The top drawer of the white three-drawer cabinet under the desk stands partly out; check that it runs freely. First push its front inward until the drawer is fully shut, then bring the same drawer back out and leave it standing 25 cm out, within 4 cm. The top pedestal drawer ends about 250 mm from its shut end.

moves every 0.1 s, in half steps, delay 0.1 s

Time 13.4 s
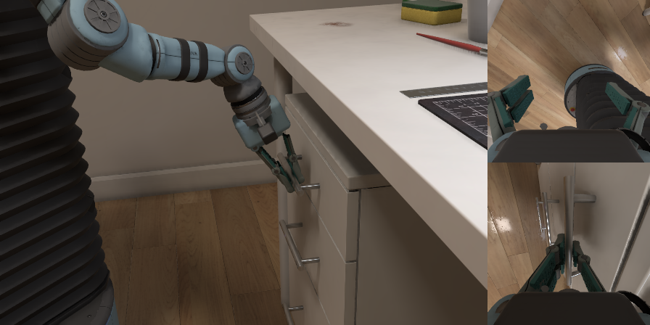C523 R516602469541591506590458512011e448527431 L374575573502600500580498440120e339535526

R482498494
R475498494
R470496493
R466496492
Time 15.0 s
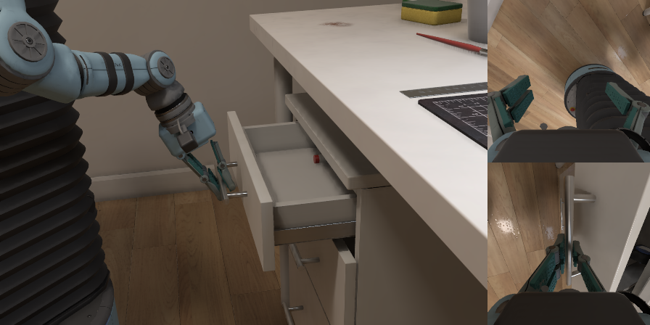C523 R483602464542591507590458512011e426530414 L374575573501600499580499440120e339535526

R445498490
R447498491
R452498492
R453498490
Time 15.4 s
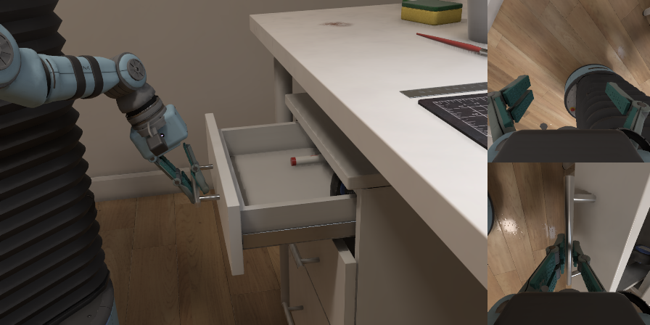C523 R472602463542590506590457512011e416530411 L374575573501600499580498440120e339535526

R453498490
R457498491
R463498493
R468498494
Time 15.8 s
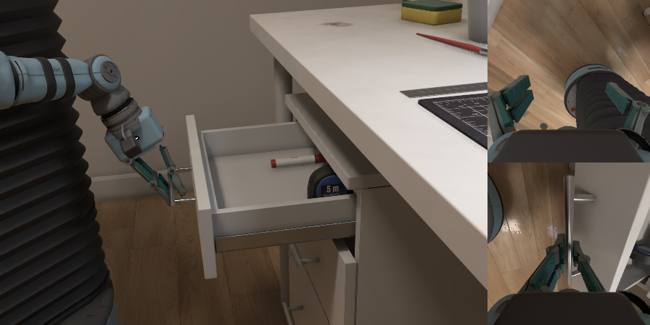C523 R462602461542591506590457512011e407530409 L374575573501600499580498440120e339535526

R469498495
R474498495
R478498496
R485498497
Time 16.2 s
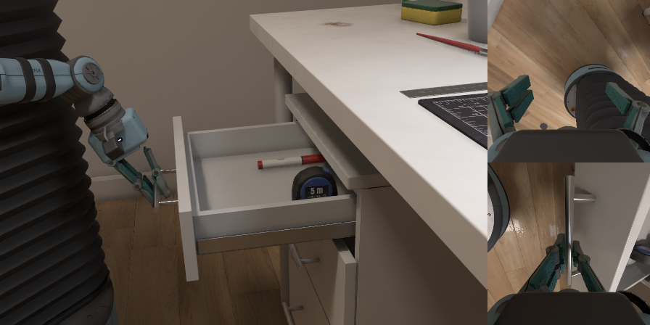C523 R456602460542591506590458512011e401529409 L374575573502600499580498440120e339535526

R490498497
hold
R497498498
hold
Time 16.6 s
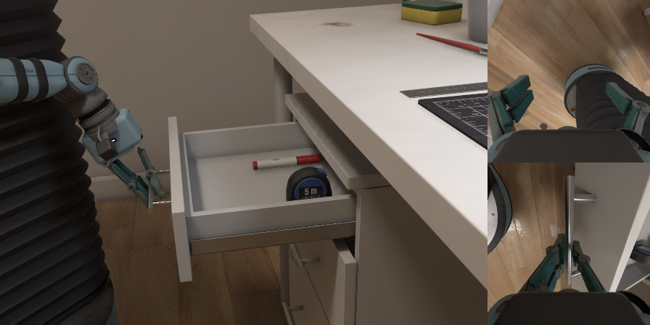C523 R454602460542591506590458512011e399529409 L374575573502600499580498440120e339535526

hold
R497498498499500502523
hold
hold
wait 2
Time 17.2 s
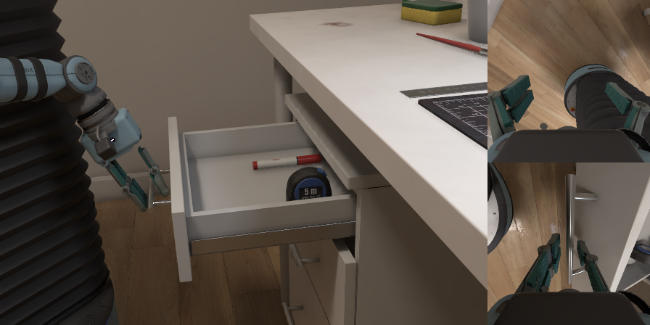C523 R454601460541591506590458513034e399528409 L374575573502600500580498440120e339535526

hold
R497498500
R493494500
R491490498
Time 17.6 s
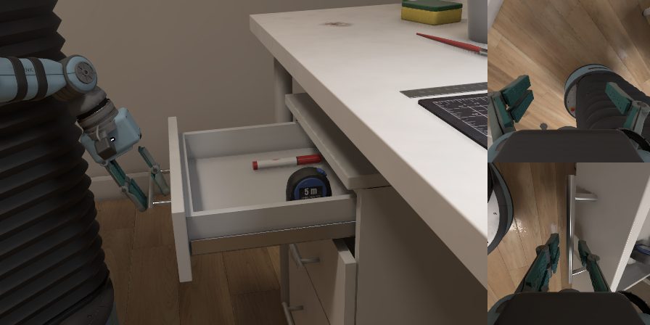C523 R454601460541591506590458513034e399528409 L374575573502600500580498440120e339535526

R490484497
R488478496
R487474498
R486470499499500504504
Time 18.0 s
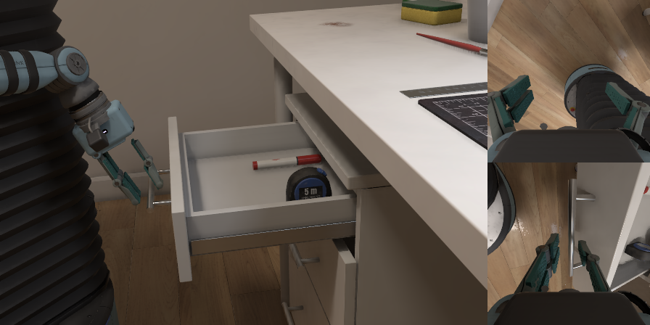C523 R451597459541591506590458513034e397527407 L374575573502600500580498440120e339535526

R482468497500500507500
R482466497498500509524
R485468497497500510500
R485470497499500512540
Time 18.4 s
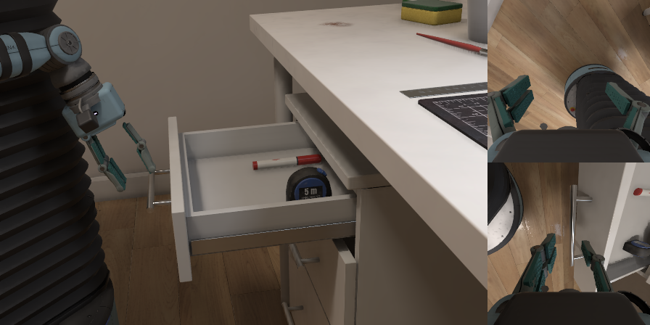C523 R448590459537593506592462513046e396525405 L374575573502600500580498440120e339535526

R484472498499500512500
R486476499497500510540
R490482500497500510537
R494490501
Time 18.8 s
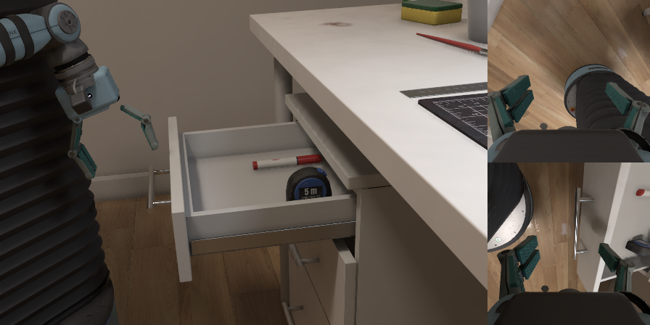C523 R444583458529596504595471513112e398524403 L374575573502600500580498440120e339535526

R500496500
hold
R500500500
hold
R500496500 L500496500
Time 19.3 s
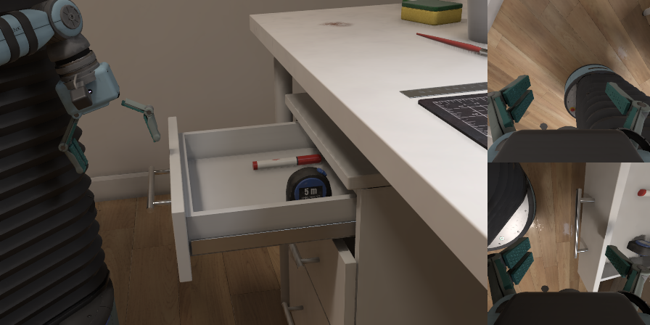C523 R444582458527596504595473514120e400525402 L374575573502600500580498440120e339535526

R500484500e503484500 L500484500e500486500
R500470500e500468500 L500470500e498468499
R500458500e502458501 L500456500e500458500
R498448499e504458498 L498448499e500458500
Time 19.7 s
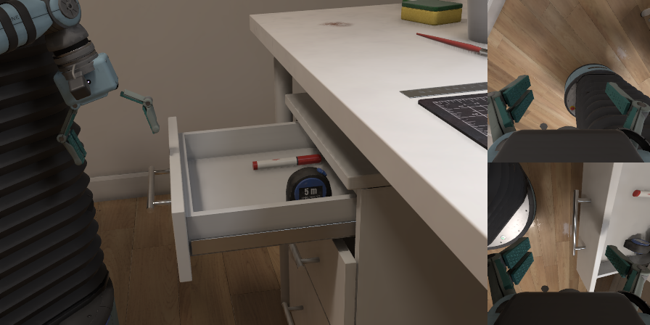C523 R444577458527596504595473514120e401521402 L374570573502600500580498440120e339532526

R498450499e504458498 L500452500e500458500
R500456500e503458500 L500456500e500458500
R502462501e502460501 L500460500e500458500
R500460500e500460500 L500458500e500458500
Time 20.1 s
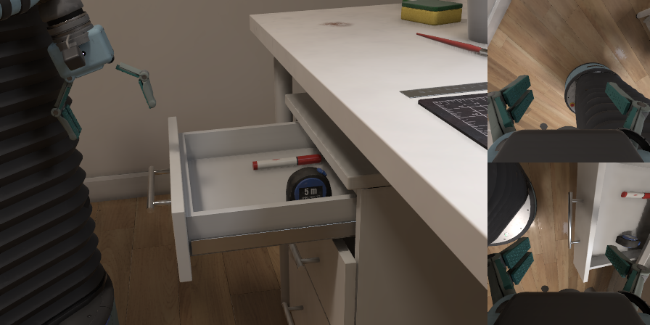C523 R444567458527596504595473514120e401511402 L374559573502600500580498440120e339522526

R500458500e500458500 L500458500e498458499
R500462500e499458502 L498462499e498458499
R500476500e496464502 L498476499e498464496
L500490500
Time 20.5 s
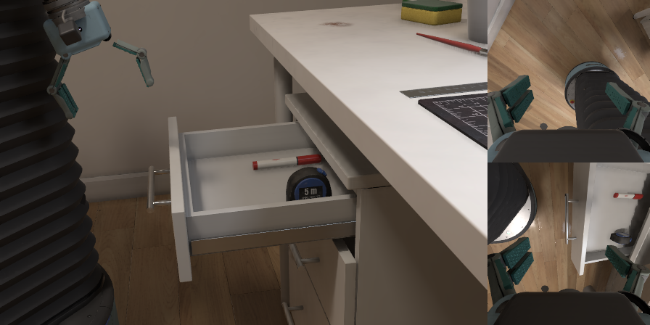C523 R444559458527596504595473514120e401502402 L374551573502600500580498440120e339513526

hold
R500498500
hold
hold
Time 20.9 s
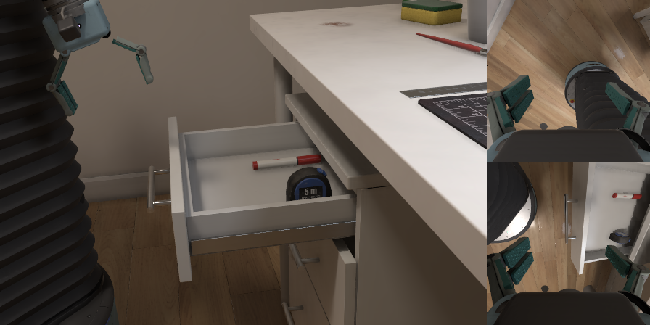C523 R444558458527596504595473514120e400500402 L374550573502600499580498440120e339511526

hold
hold
hold
hold
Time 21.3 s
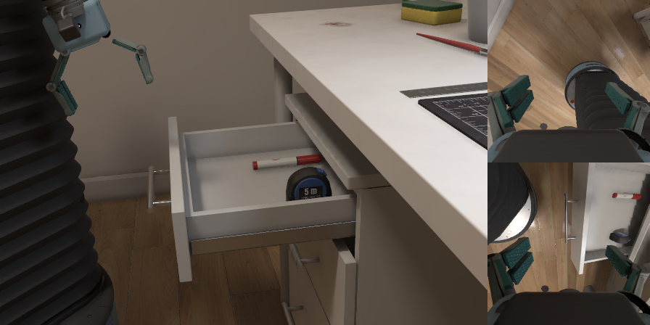C523 R444558458527596504595473514120e401500402 L374550573502600500580498440120e339511526

hold
hold
hold
hold
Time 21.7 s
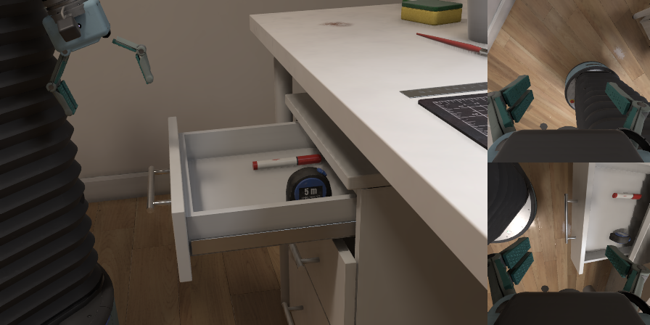C523 R444558458527596504595473514120e401500402 L374550573502600500580498440120e339511526

done
